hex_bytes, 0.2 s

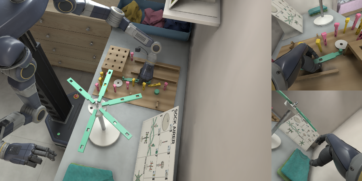R -331 846 188, 56 81 -17, 82 -57 0, 70, tips 15 4 125, 24 89 126, 6 89 125, -10 40 66, -21 39 60. L 52 1089 727, -36 93 3, 8 -1 100, 9, tips 16 -29 125, 16 -62 126, 6 -44 64, -10 -42 57, -22 -41 52. Base. Camera 1893, 3 86 51, 100 -3 0

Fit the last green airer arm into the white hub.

8008008008008008004388008008008008008008008008008008008008008008008017FD7E2800800800FF2800800800800800800800800800800800800800800800800800800
